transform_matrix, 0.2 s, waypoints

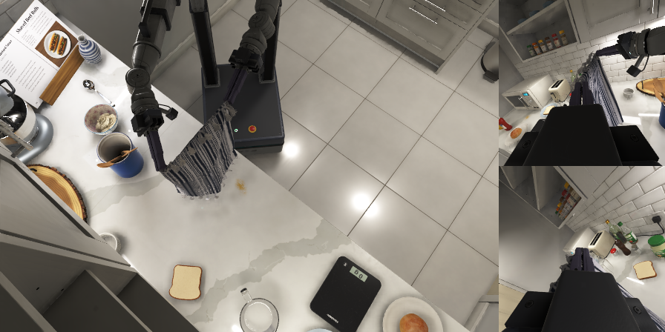R 832 -244 494, 97 21 -8, 7 -61 -79, 2. L 659 -60 494, 89 -45 -8, -46 -86 -22, 2. Camera 1161 -50 1343, -34 3 -94, 9 100 0
right matrix: 0.217 0.066 0.974 0.832 -0.760 -0.614 0.212 -0.244 0.612 -0.786 -0.083 0.494; gripper: 0.002
left matrix: -0.028 -0.459 0.888 0.659 -0.231 -0.861 -0.453 -0.060 0.973 -0.217 -0.082 0.494; gripper: 0.002

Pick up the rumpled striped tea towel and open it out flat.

right matrix: 0.214 0.061 0.975 0.828 -0.761 -0.616 0.205 -0.249 0.613 -0.786 -0.085 0.494; gripper: 0.000
left matrix: 0.000 -0.532 0.847 0.655 -0.166 -0.835 -0.525 -0.063 0.986 -0.140 -0.088 0.494; gripper: 0.000
